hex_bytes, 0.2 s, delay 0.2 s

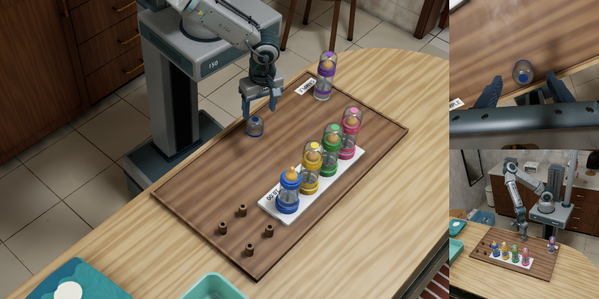R 109 1140 1131, 0 100 0, -90 0 -43, 70. Base. Camera 1260, 1 76 65, 100 -1 0

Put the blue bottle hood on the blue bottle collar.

7DB7F187680E7F26BD5BF800800800
